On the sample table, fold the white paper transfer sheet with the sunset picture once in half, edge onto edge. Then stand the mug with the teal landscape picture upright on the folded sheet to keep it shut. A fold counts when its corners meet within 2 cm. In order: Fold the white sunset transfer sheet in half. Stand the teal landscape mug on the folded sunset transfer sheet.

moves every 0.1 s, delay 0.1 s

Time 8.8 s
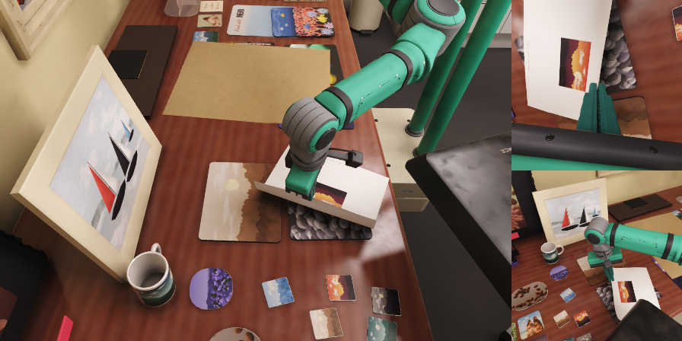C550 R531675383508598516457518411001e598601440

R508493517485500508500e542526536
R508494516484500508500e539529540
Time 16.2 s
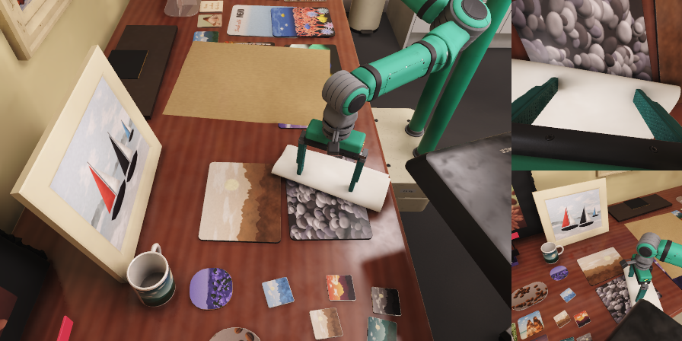C550 R544693406500600500408500538128e621616466

R499500501500494500500
hold
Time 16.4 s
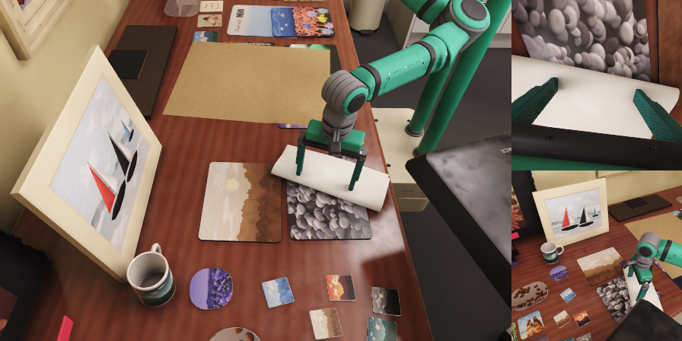C550 R544693406500600500405500532128e621617466

hold
hold
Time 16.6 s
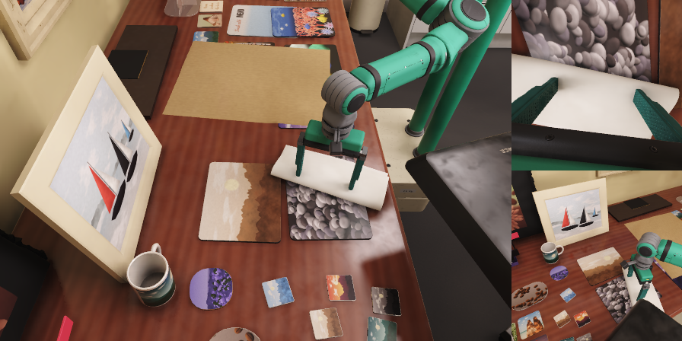C550 R544693406500600500405500531128e621617466

hold
R500502500
R500504500
R500505500
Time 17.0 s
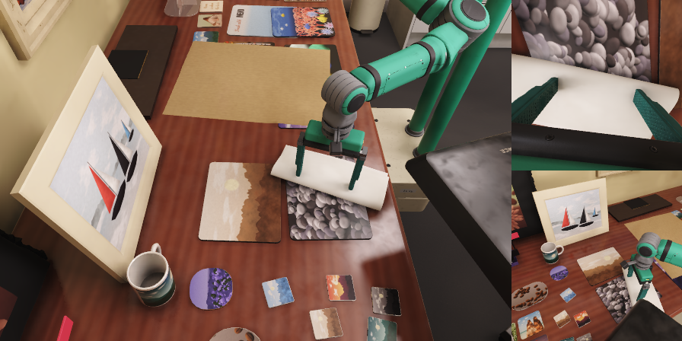C550 R544693406500600500405500532128e620617466

R500505500
R500505500
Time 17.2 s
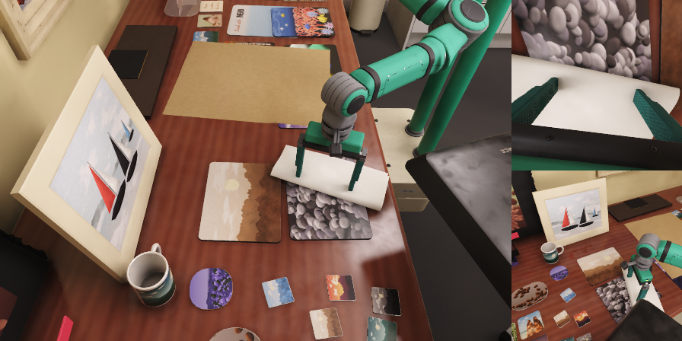C550 R544694406500600500405500532128e620618466

R500504500
R500504500
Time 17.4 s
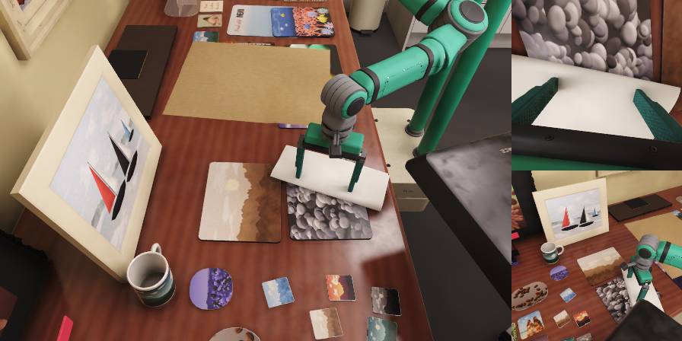C550 R544695406500600500405500531128e620618466

R500504500
R500505500
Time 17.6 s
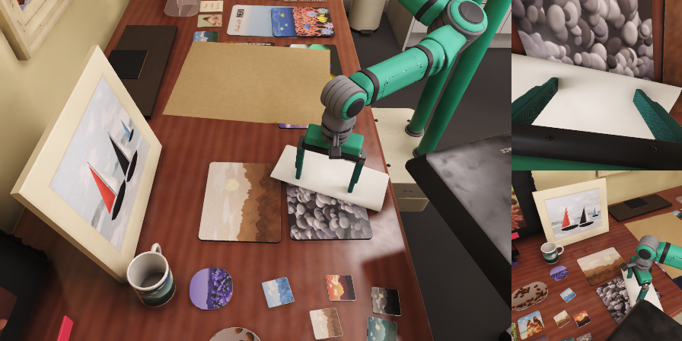C550 R544696406500600500405500531128e620618466

R500505500
R500504500
